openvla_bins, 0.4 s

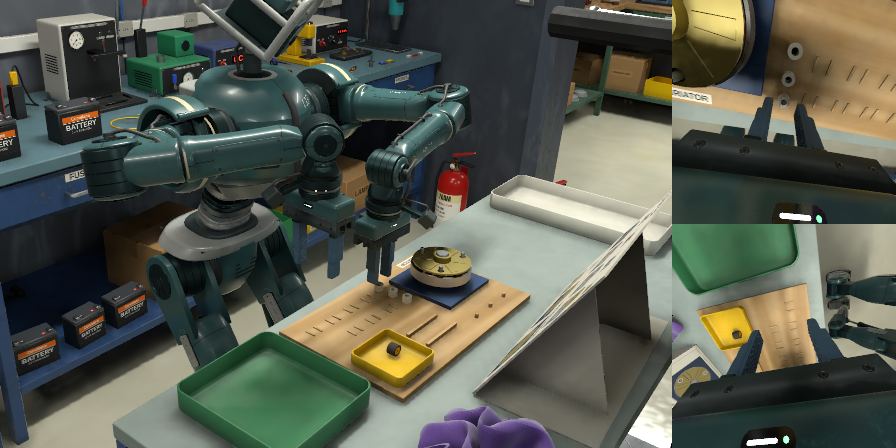R -31 62 1140, -4 91 42, -76 -30 57, 60. L 81 92 1332, -4 91 42, -65 30 -70, 30. Base. Camera 1575, 4 -90 -42

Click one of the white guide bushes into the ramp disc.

128 128 128 128 128 128 140 129 139 133 128 128 128 68 128 128 128
